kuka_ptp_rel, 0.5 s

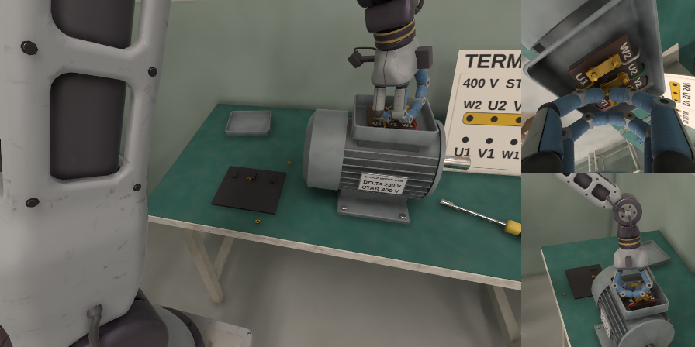R joints 29 22 99 -21 48 12, 797 -345 232, 6 -34 -94, 87 -45 22, 5, tips 18 -12 130, 18 9 131, -18 7 129, -18 -6 129. Torso joints 305. Base. Camera 275 -214 535, 70 23 -68, 25 -96 -7

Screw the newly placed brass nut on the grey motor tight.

PTP_REL {A1 -0.06, A2 -0.03, A3 0.17, A4 -0.37, A5 -0.07, A6 0.49}
GRIP(9.0)
SET_thumb({thumb_x 0.0, thumb_y -5.9, thumb_z 2.0})
SET_index({index_x 0.0, index_y 7.9, index_z 3.3})
SET_middle({middle_x 0.0, middle_y 5.4, middle_z 2.0})
SET_ring({ring_x 0.0, ring_y -5.6, ring_z 2.9})
